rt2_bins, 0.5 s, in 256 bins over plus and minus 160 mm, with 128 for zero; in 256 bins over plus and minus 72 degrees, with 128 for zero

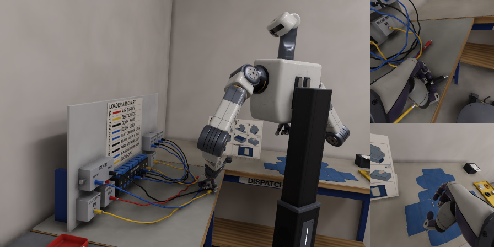R 384 -459 227, 36 4 -93, 10 -99 0, 19, tips 17 23 106, 17 70 107, 6 44 75, -10 40 66, -21 39 59. L 268 185 -3, 1 -35 -94, -100 0 -1, 8, tips 17 -31 106, 18 -63 108, 6 -44 74, -10 -40 66, -21 -39 59. Base. Camera -836 1130 574, 81 -56 -16, -55 -83 7

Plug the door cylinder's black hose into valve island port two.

0 128 128 128 128 128 128 205 128 128 128 128 128 128 128 128 128 128 128 128 128 128 128 128 128 129 128 128 128 255 128 127 128 128 132 128 128 128 128 128 128 128 128 128 128 128 128 128
